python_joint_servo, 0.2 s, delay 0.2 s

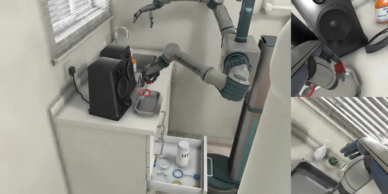R joints 155 33 43 87 98 59 -157, 631 -154 728, 20 8 -98, 98 4 20, 93, tips 15 -10 122, 21 103 119, 4 105 123, -13 105 119, -28 102 98. L joints 154 81 41 125 65 76 -151, 495 248 542, 0 -19 -98, -100 -5 1, 0, tips 13 -43 121, 17 -81 123, 6 -32 70, -8 -29 64, -17 -31 56. Torso joints 717. Camera 290 1390 1161, 17 -83 -53, -98 -21 0
right.servo_j([2.700, 0.582, 0.742, 1.512, 1.717, 1.031, -2.735])
right.gripper.move(0.093)
right.move_thumb(0.015, -0.010, 0.122)
right.move_index(0.021, 0.103, 0.119)
right.move_middle(0.004, 0.105, 0.123)
right.move_ring(-0.013, 0.105, 0.119)
right.move_little(-0.028, 0.102, 0.098)
left.servo_j([2.685, 1.412, 0.718, 2.177, 1.128, 1.325, -2.633])
left.gripper.move(0.000)
left.move_thumb(0.013, -0.043, 0.121)
left.move_index(0.017, -0.081, 0.123)
left.move_middle(0.006, -0.032, 0.070)
left.move_ring(-0.008, -0.029, 0.064)
left.move_little(-0.017, -0.031, 0.056)
torso.move(0.717)

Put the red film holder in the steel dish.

right.servo_j([2.700, 0.581, 0.742, 1.511, 1.717, 1.032, -2.734])
left.servo_j([2.682, 1.473, 0.696, 2.170, 1.114, 1.311, -2.720])
left.move_thumb(0.022, -0.075, 0.101)
left.move_index(0.019, -0.041, 0.114)
left.move_middle(0.007, -0.032, 0.069)
left.move_ring(-0.008, -0.029, 0.063)
left.move_little(-0.017, -0.031, 0.057)
